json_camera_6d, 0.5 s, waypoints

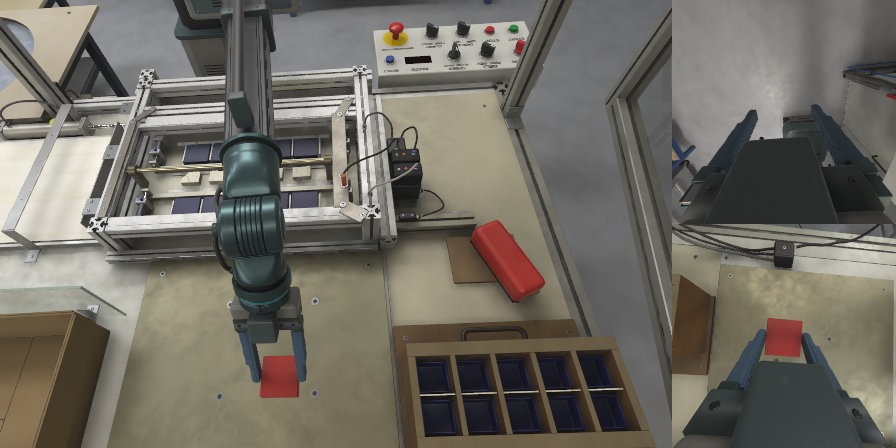R -80 208 554, 5 87 50, -100 3 4, 52. L 546 -936 1235, 5 51 86, 2 86 -51, 80. Camera 704, -5 -51 -86
{"right": {"position": [-0.080, 0.208, 0.554], "rotation": [-0.019, 0.500, -0.866, -0.999, 0.034, 0.041], "gripper": 0.052}, "left": {"position": [0.546, -0.936, 1.235], "rotation": [0.998, -0.048, -0.035, 0.023, 0.858, -0.514], "gripper": 0.080}}

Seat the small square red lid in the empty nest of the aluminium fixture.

{"right": {"position": [-0.081, 0.205, 0.549], "rotation": [-0.018, 0.513, -0.858, -0.999, 0.035, 0.041], "gripper": 0.045}, "left": {"position": [0.546, -0.940, 1.228], "rotation": [0.998, -0.048, -0.035, 0.023, 0.858, -0.514], "gripper": 0.080}}
